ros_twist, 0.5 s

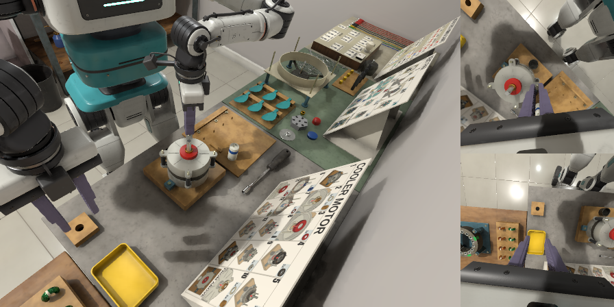R 521 -287 200, 0 0 -100, -13 99 0, 39. L 389 31 135, 0 0 -100, -90 44 0, 9. Base. Camera 815 -254 654, -43 48 -76, 62 77 13

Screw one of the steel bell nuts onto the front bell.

right_twist: {linear: {x: 0.000, y: 0.000, z: 0.000}, angular: {x: 0.00, y: 0.00, z: 0.00}}
right_gripper: {position: 0.039}
left_twist: {linear: {x: 0.000, y: 0.000, z: -0.019}, angular: {x: -0.02, y: 0.00, z: 0.00}}
left_gripper: {position: 0.000}
cmd_vel: {linear: {x: 0.000, y: 0.000}, angular: {z: 0.000}}
